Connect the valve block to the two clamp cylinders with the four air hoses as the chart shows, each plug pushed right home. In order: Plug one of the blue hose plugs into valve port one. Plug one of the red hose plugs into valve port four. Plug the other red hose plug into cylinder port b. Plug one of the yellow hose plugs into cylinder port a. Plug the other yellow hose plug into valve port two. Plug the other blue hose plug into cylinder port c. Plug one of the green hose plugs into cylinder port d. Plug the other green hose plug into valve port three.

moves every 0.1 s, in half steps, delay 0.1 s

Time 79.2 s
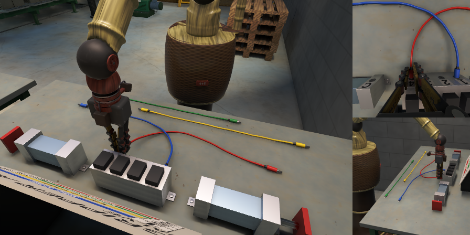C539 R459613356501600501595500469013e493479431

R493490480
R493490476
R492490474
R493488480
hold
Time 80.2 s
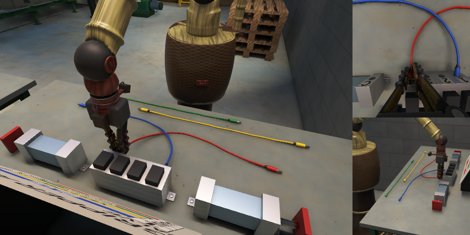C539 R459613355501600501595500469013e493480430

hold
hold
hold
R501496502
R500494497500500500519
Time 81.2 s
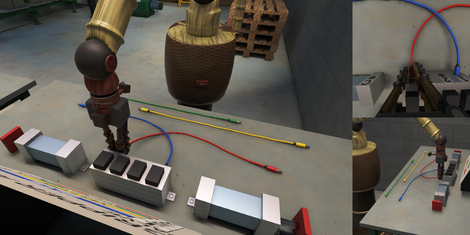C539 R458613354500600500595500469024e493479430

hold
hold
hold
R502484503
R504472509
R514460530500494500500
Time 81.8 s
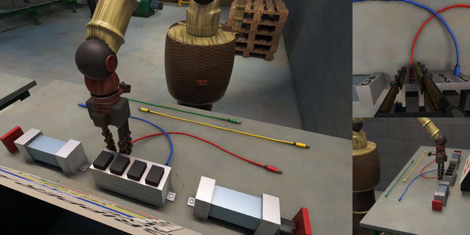C539 R459612354500600500595500469032e493478431

R529458548500486500500
R563468541500474500500
R598484521501462502500
R619498502501458502500
R620498489500460500500
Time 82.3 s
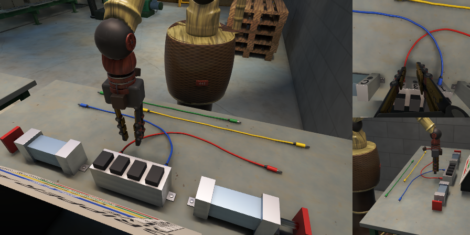C539 R471605362500600499599500487032e501467436

R617498486502460499500
R617498488502458499500
R617498488500458497500
R617496488499458498500
R617498486499458498500
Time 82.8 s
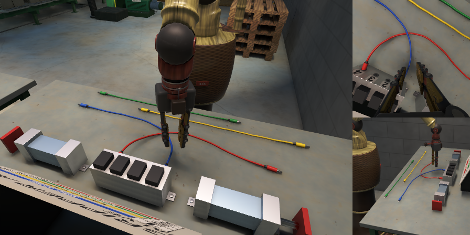C539 R502606358499600500597501525032e517464434

R617498486499458498500
R616500487500460497500
R616498487500460497500
R616498487499460498500
R616498487499460498500
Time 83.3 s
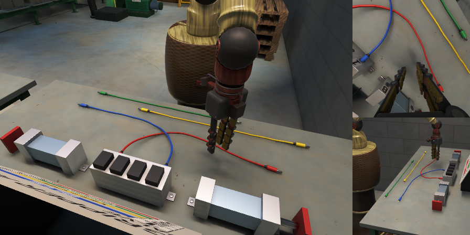C539 R533606354500600500581500559032e533465432

R611502487499460498500
R606508486500460497500
R590518488500464497500
R569528493499470498500
R547530496499478498500
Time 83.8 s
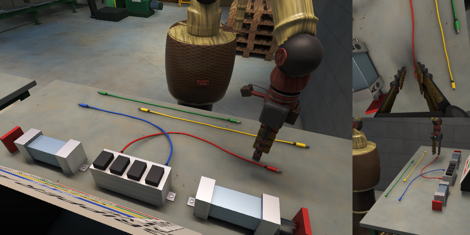C539 R562608350500600500554500584032e549471429

R529524499499486498500
R514514500499492498500
R506504501
hold
hold
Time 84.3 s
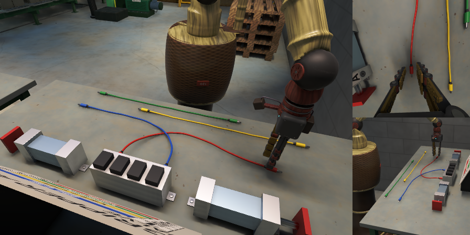C539 R570614349500600500543500590032e553475427

hold
Re503508483
hold
R497504502
R497512502
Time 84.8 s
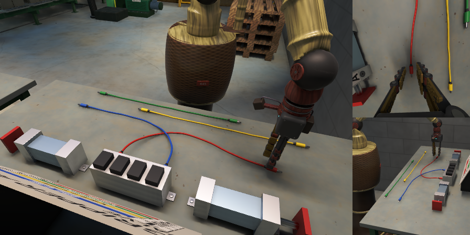C539 R570615349500600500544500590032e553475427

R497520502500500500491
R498526501
R497526502
R498518504
R500506503
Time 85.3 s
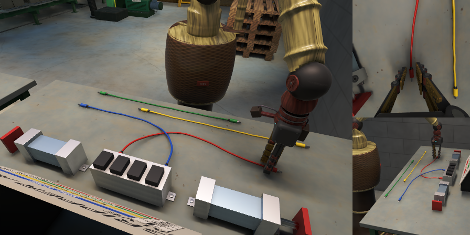C539 R570621349500600500544500590025e554479424

R500500503
hold
R497496502500500500477
hold
hold
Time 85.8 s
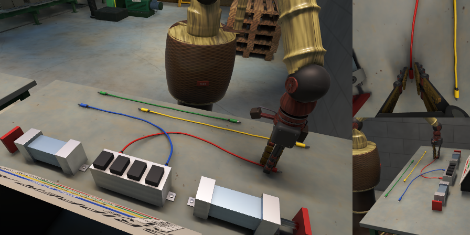C539 R570622349500600500544500590016e554480424

hold
hold
hold
hold
hold
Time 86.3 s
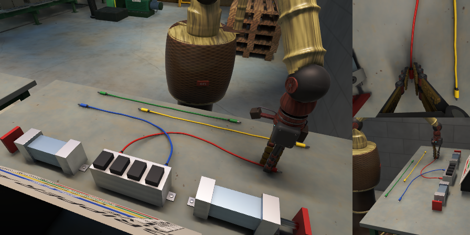C539 R570622349500600500544500590012e554480424

hold
hold
R497496502
hold
hold
R497496502
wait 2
R494486502499502498500
R491472501499504498500
R487456502500518500500
R482448503501536502500
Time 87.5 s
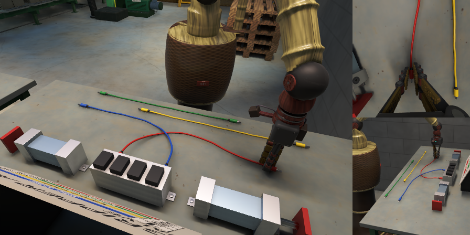C539 R569620349500600500545500589012e553478425

R470442502500550500500
R456442500500556500500
R438454500502558499500
R428470499503558500500
R424486497501558502500
